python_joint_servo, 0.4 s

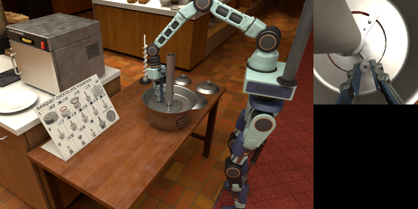R joints 6 63 17 81 -11 49 -141, 545 84 141, -20 11 -97, 46 89 1, 24. Torso joints 451. Base. Camera 151 1313 923, 27 -80 -54, -95 -33 1
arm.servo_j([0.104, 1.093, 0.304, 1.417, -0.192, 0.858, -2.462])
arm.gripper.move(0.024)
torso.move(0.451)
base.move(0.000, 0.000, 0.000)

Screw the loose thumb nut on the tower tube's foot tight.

arm.servo_j([0.120, 1.039, 0.248, 1.522, -0.025, 0.726, -2.136])
arm.gripper.move(0.016)
